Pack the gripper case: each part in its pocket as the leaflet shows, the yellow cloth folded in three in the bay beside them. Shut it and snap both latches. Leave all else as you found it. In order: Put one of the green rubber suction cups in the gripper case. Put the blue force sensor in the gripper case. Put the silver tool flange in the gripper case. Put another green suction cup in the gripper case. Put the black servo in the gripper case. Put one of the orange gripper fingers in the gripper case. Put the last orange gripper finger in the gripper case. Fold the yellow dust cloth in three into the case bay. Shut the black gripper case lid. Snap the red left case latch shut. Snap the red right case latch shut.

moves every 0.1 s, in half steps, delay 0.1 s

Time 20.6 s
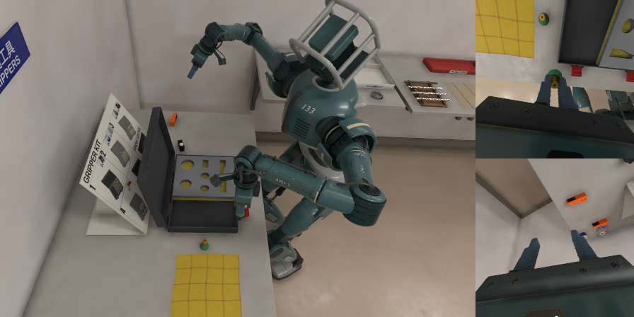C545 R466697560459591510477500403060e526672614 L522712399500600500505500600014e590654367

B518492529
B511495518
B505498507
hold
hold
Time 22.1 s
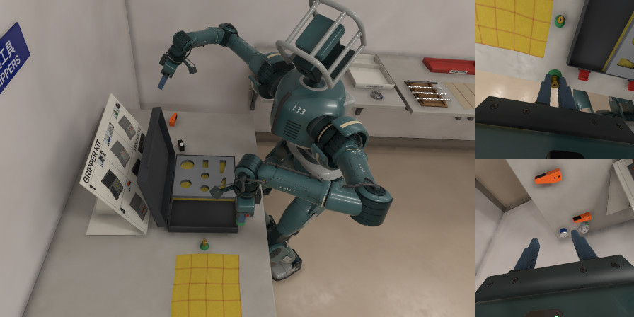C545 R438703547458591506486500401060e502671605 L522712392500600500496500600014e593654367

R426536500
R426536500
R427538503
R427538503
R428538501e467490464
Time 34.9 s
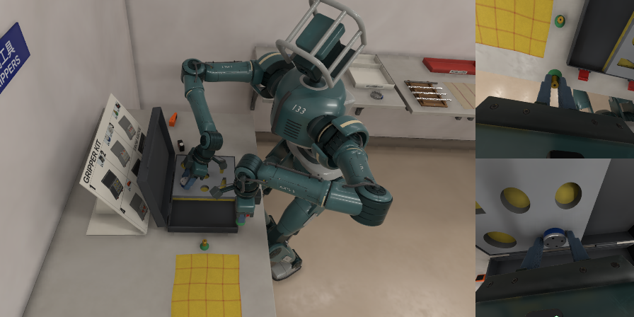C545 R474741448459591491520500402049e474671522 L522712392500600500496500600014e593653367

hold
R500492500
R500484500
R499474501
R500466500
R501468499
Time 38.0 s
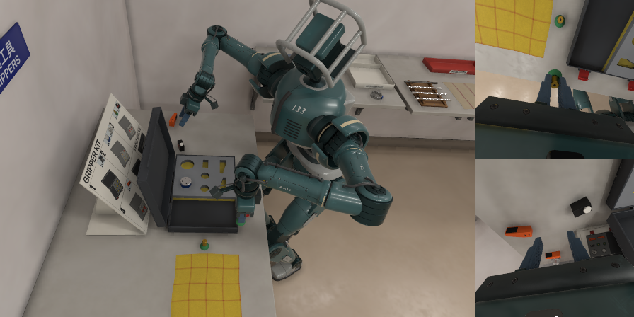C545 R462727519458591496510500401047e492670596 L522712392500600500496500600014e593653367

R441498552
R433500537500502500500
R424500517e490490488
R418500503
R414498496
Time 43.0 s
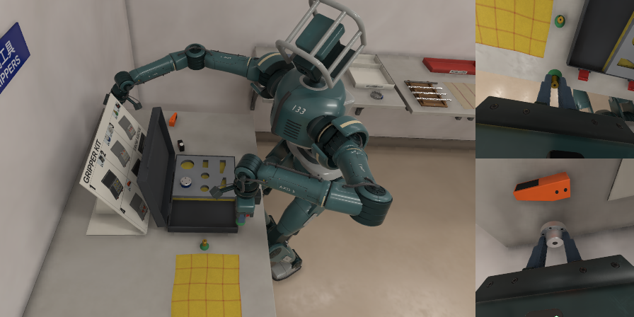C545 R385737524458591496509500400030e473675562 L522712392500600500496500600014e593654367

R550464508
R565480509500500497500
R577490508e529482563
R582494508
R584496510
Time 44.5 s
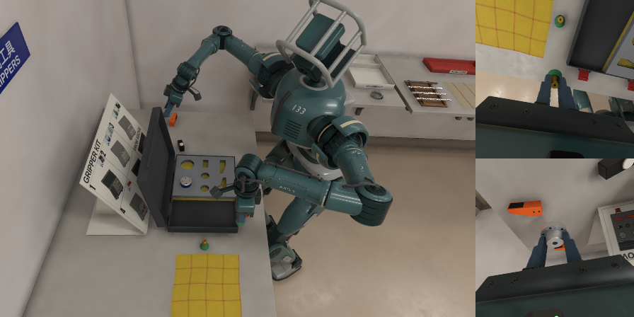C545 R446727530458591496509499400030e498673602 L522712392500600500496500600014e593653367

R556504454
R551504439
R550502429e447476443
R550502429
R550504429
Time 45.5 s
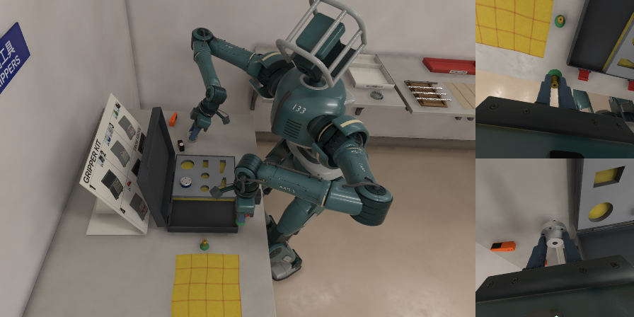C545 R475729497459591496509500400030e477664570 L522712392500600500496500600014e593653367

R521510421
R514508429
R512508440
R508506456
R505502472
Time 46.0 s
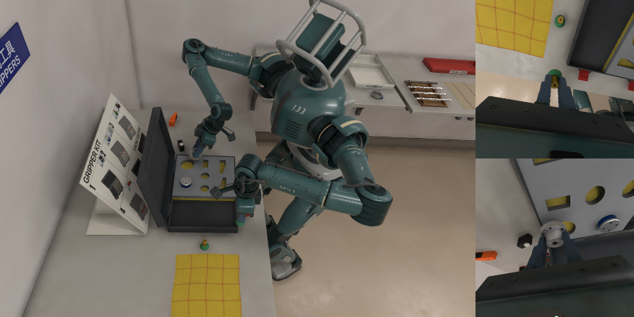C545 R481732477459591496508500400030e472664546 L522712392500600500496500600014e593653367

R504500487
hold
R500498500
hold
hold
hold
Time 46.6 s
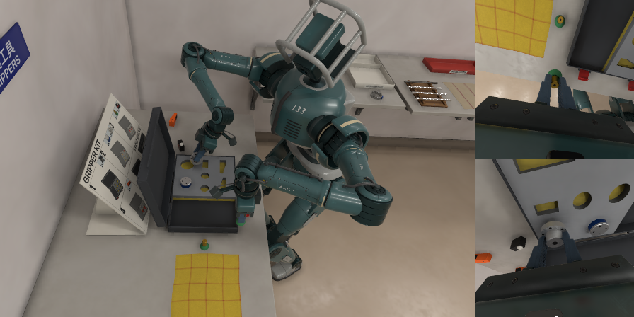C545 R481732474459591496509499400030e472664542 L522712392500600500496500600014e593653367

R494500500
R490500499
R483502498
R477502498
R473504497e500498506
R472506495
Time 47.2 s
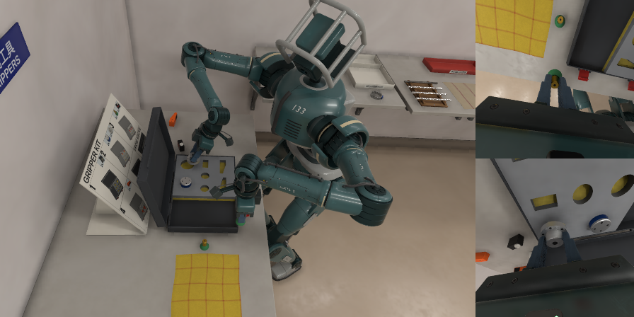C545 R478733473459591496509499400030e472665543 L522712392500600500496500600014e593653367

R477510495499500501500
R486516498
R494514500
R500508500
R500504500
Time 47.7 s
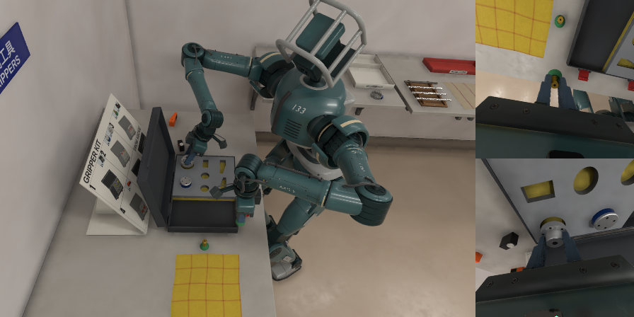C545 R473736472458591496509499400030e471666544 L522712392500600500496500600014e593653367

hold
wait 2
R500500500
R500504500
R500506500
R500506500
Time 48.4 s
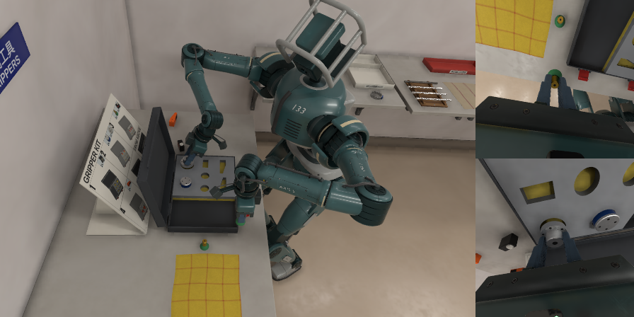C545 R473737472458591496509499400030e471667544 L522712392500600500496500600014e593653367

R500506500
R499506499
R499506499
R500506500
R500506500
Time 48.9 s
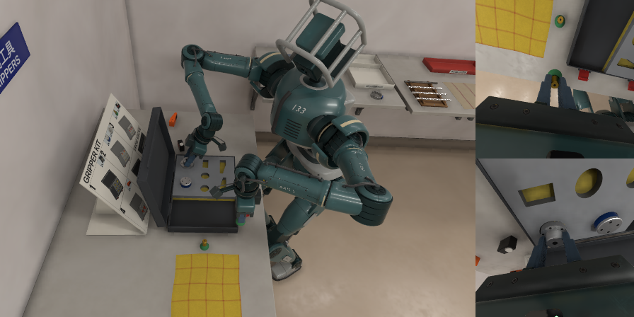C545 R472739472458591496509499400030e471668543 L522712392500600500496500600014e593653367

R500506500
R500506500
R500506500
R501506501
R501508501
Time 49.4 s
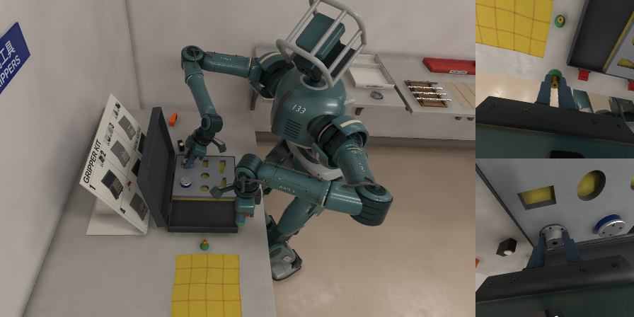C545 R472741472458591496509499400030e471669543 L522712392500600500496500600014e593653367

R500506500
R500500500
hold
hold
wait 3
R500500500500500500515
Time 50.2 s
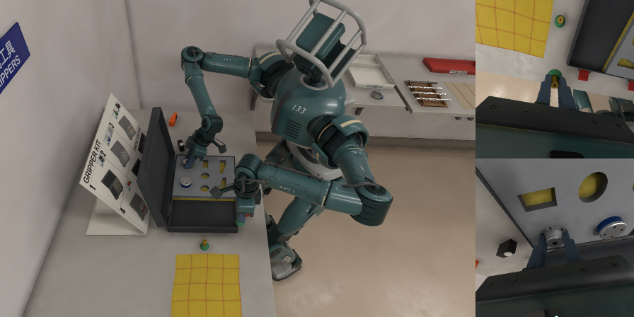C545 R473741472458591496509499400030e471669543 L522712392500600500496500600014e593653367

R500500500500500500510
hold
hold
hold
R500494500
R500484500
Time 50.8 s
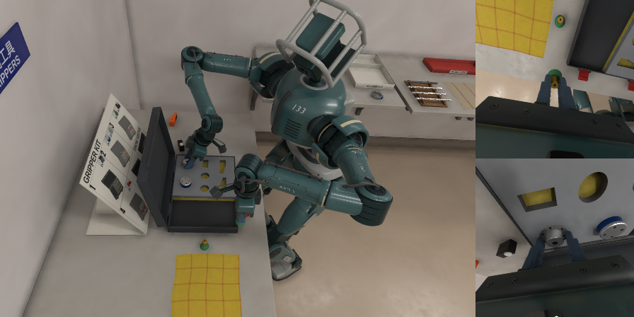C545 R473741472458591496509499400040e471669543 L522712392500600500496500600014e593653367

R500474500
R500468500
R499468499
R500476500
R500488500
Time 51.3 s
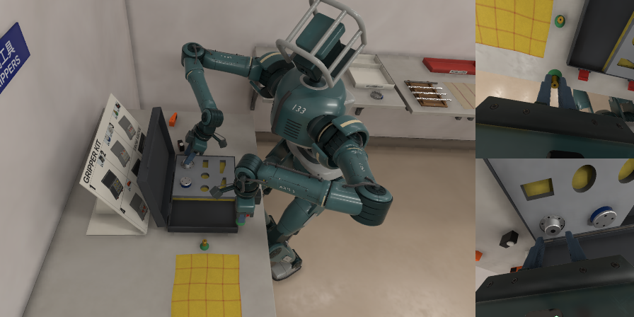C545 R472734472458591495509499400040e471666544 L522712392500600500496500600014e593653367

R500494500
R500498500
hold
hold
R500500506501504499500 L497502506
R499498513500508497500 L493502513
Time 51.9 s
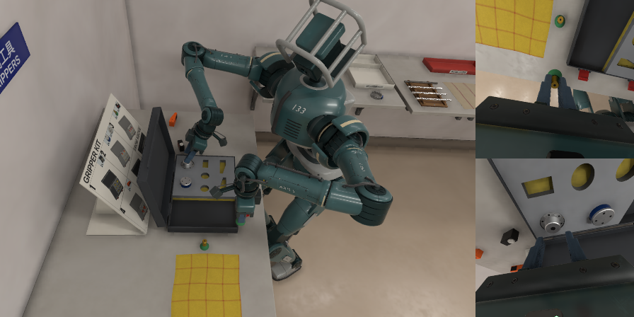C545 R473733472458591496508499400040e472665544 L522712392500600500496500600014e593653367

R497498524498512496500 L488506525
R496496534498518493500 L483508536
R495496544500524492500 L478512545
R493496551500528492503 L474514552
R495494555500530489500 L474514555
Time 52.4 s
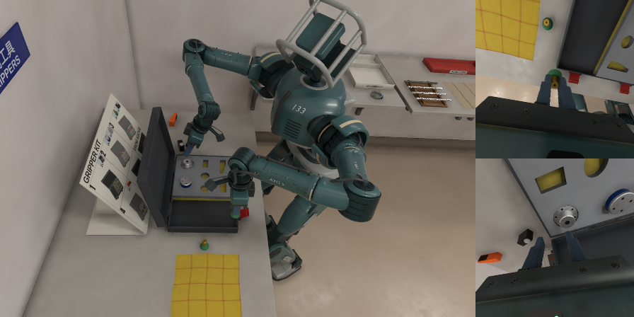C545 R472732481464593502491499400040e472666551 L517715402500600499496501600014e586652369

R495492555500530489500e510494548 L475512553e454488517
R495494555500530489495 L475512553
R496496554498530490500 L474512552
R495498544498530490500 L475514550
R493498531497530492500 L475514550
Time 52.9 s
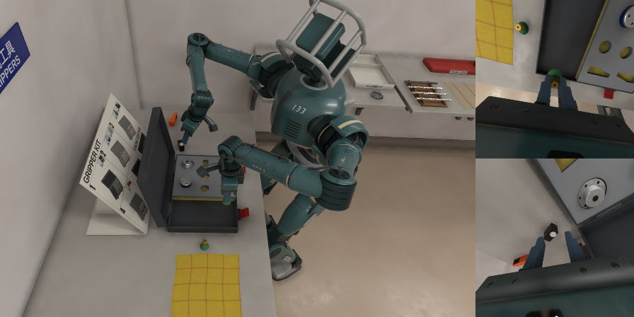C545 R470730496475596509463499407038e475666564 L510719417500600499496501600014e572650374

R492500523495530490500 L474514552e453494527
R492502517494528492500 L475512553
R495504514494528492500 L475510553
R495504512494530492503 L477510555
R493502510493530493500 L472512556
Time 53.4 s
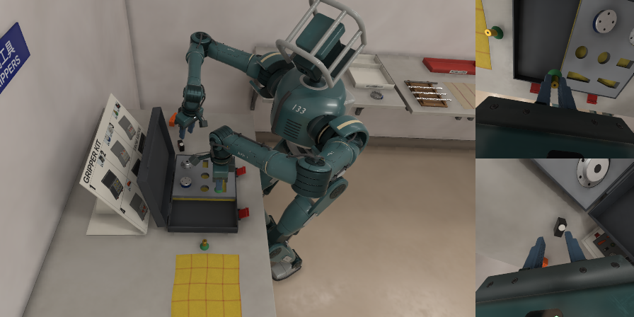C545 R468730502486599510438499421038e477668571 L503722431500600499496501600014e559649382

R495502512493530493495 L471514558501502501500e453500539
R495502512494530492500 L474514555
R495502509494530492500 L478514556
R490508505493530493500 L477514558
R487512499493528493500 L475514553
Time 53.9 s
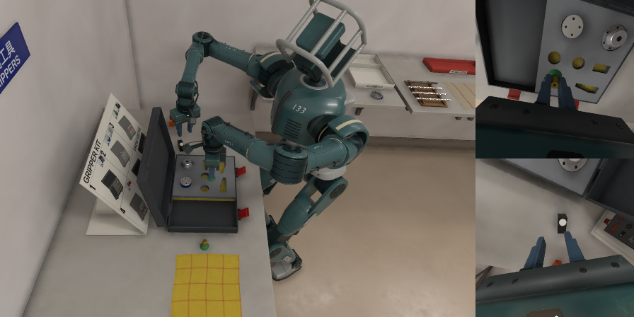C545 R466731504495600506418500443036e478669576 L496726447500600500496500600014e546650392

R487516493494526495500 L478514548
R485520486493524496500 L480510542e473504538
R490518488494518497500e497504494 L486508533
R491510492497510500500 L491506522
R494504495499506501500 L496504510
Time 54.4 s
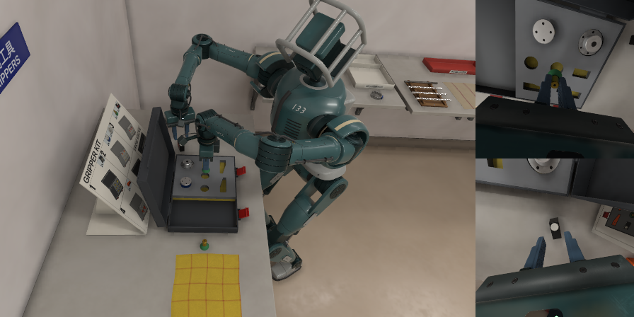C545 R463735502501600501408501461036e478671576 L491729458500600500496500600014e538652403

hold
hold
L500504500
L499510499
L500514500
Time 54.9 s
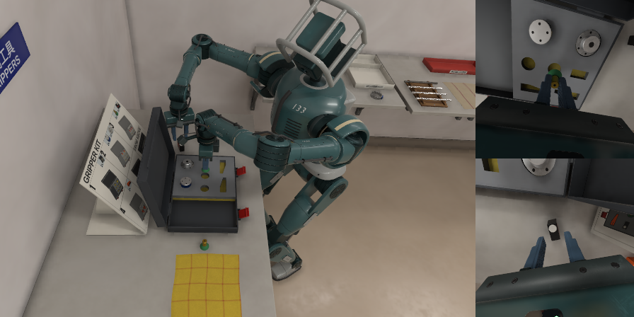C545 R462736502500600500407500463036e478671575 L491730459499600500496500600014e537653404

L500516500
L500520500
L499520499
L499516499
L500512500
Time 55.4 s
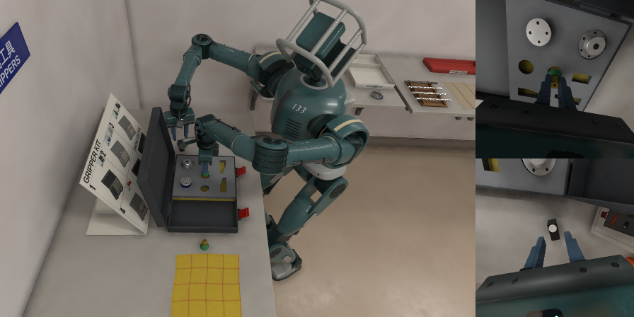C545 R462736502500600500407500463036e478671575 L491735459500600500496500600014e536656404

L500506500
L500502500
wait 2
L500502500
L500504500
L500506500
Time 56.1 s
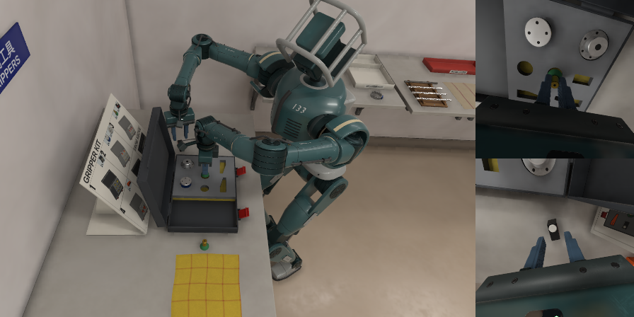C545 R462736502500600500407500463036e478671575 L491736459500600500496500600014e536657404

L499508501
L500508500
L500508500
L500508500
L500508500
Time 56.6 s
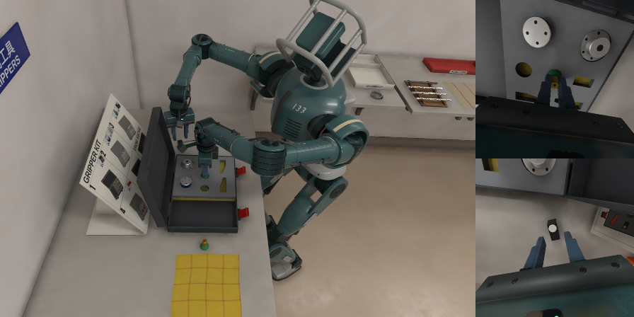C545 R462736502500600500407500463036e478671575 L490739459500600500496500600014e535658404

L501506499
L501506499
L499506499
L499506499
L500506500
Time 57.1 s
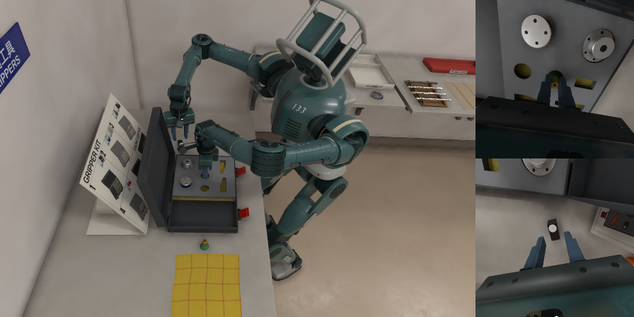C545 R462736502500600500407500463036e478671575 L491741459500600500496500600014e535659404

L501508501
L500506503
L500500500
hold
hold
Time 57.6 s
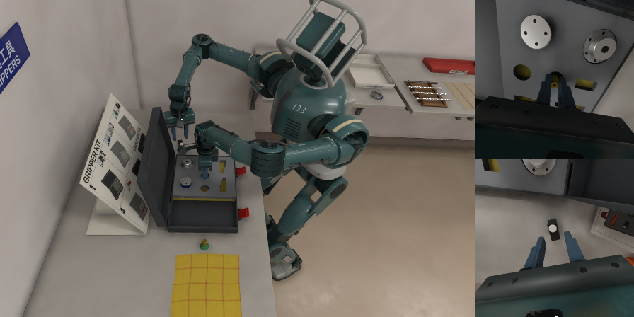C545 R462736502500600500407500463036e478671575 L491741459499600500496500600014e535660404

hold
hold
hold
L500500500500500500514
L500500500500500500512
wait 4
L499490501
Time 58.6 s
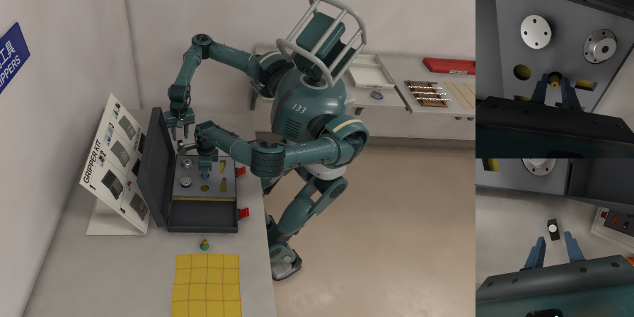C545 R462736502500600500407500463036e478671575 L491741459499600500496500600026e535660404

L499478501500500500505
L500462500
L503452494
L502456477
L504466457
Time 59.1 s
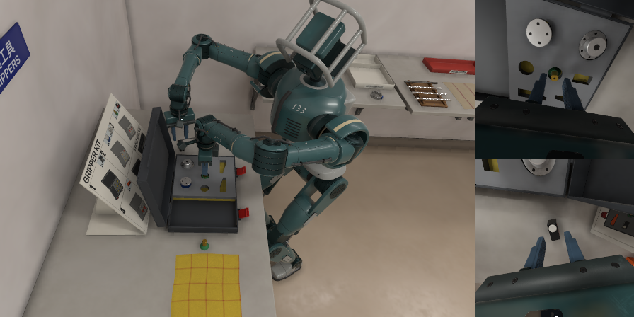C545 R462736502500600500407500463036e478671575 L491734459499600500496500600031e536656403

L503482440
L506496429
L507504422
L505504421
L505502421499498499500e538502465
